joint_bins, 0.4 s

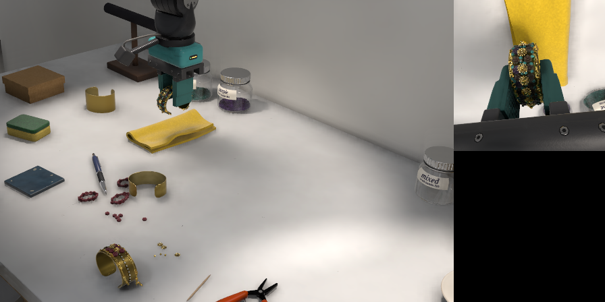R joints -9 55 80 0 46 8, 777 -18 90, 0 0 -100, 0 100 0, 25. Torso joints 655. Camera 41 -900 583, 62 63 -47, 72 -69 3

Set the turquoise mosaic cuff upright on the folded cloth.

122 143 117 129 126 135 62 128
